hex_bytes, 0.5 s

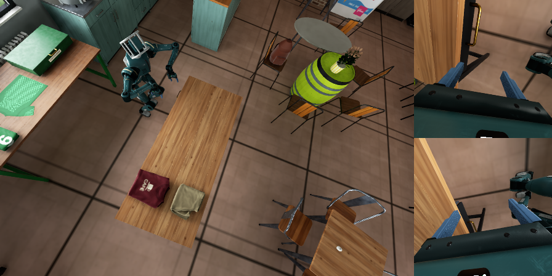R -320 1793 1167, 13 99 -5, -93 14 35, 110. L -142 1878 1467, 31 94 -11, -89 33 33, 84. Base. Camera 2724, 14 93 35, 99 -15 0

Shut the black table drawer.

8008008008008008000055308E65056667F980A0B2800800800
